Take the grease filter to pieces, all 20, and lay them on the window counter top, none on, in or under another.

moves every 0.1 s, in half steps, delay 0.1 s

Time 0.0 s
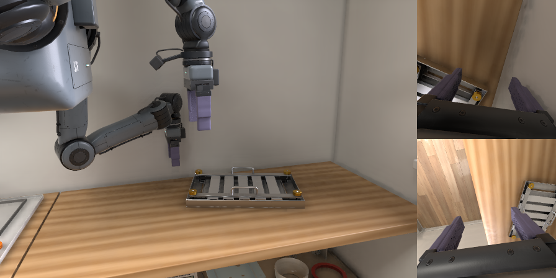C515 R492533421500600499477501597094e515441355 L464589518500600499478501597094e398560464

hold
R500494500 L500494500
R500482500e500482500 L500482500e500482500
R500466500e500464500 L500464500e500464500
R500454500e500456500 L501452502e501456502
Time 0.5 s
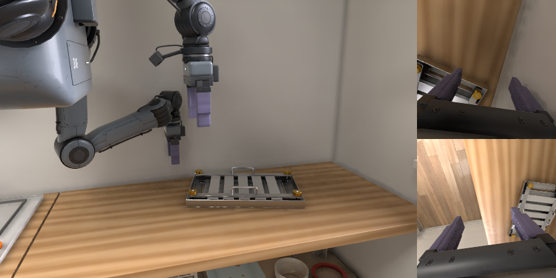C515 R492529421500600499477501597094e515437355 L464585518500600499478501597094e398556465

R500452500e499456498 L500452500e500458503
R500454500e499456498 L500456500e500460503
R500458500e500458500 L500460500e500460500
R500466500e501462502 L500466500e500460497
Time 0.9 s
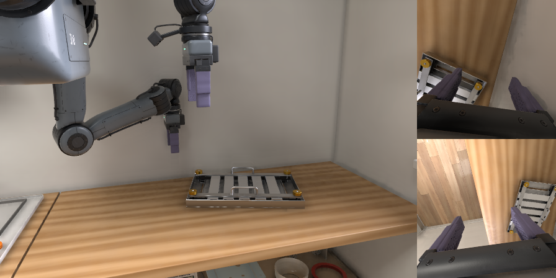C515 R492519421500600499477501597094e515427354 L464574518500600499478501597094e398547465

R500478500e502472503 L500478500e501466494
hold
hold
hold
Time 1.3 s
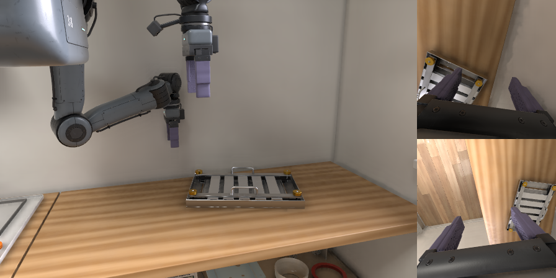C515 R492516421500600499477501597094e515424355 L464572518500600499478501597094e398542464

hold
hold
R500500500
R498502504503502500500
R495502511504502502500
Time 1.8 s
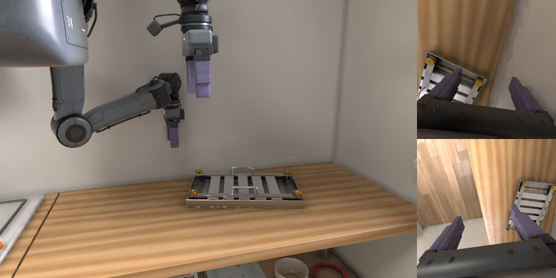C515 R492516421500600500478500598094e516424355 L464572518500600499478501597094e398542464

R490502517507504503500
R486504525511508505500e512526499
R482504533515510507500e516536496
R479504540519514509500e516540496
